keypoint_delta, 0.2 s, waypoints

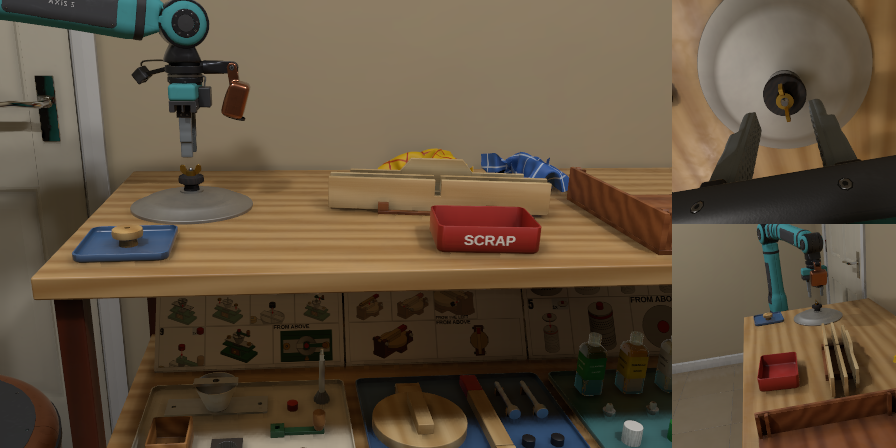R -272 226 1187, 0 100 0, -8 0 100, 44. Camera 340, 0 30 95, 100 -1 0

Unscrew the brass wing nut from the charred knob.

R500534501499500500499500500
